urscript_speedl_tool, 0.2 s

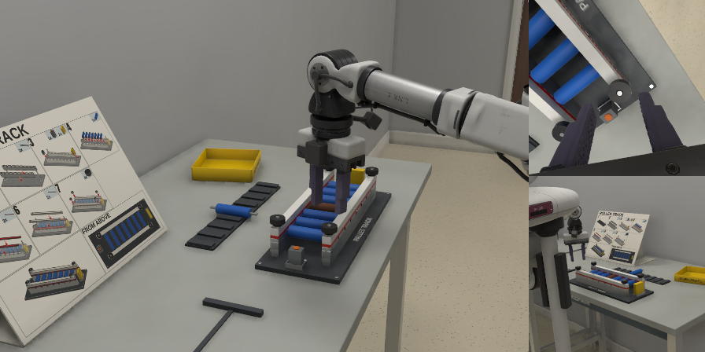R 107 409 1008, 0 100 0, 68 1 -74, 44. Base. Camera 1354, 0 34 94, 100 1 0

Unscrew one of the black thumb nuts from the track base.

speedl(in_tool([-0.001, 0.008, 0.025, 0.00, 0.02, 1.88]), a=5)
rq_move(153)
set_base([0.000, 0.000, 0.00])
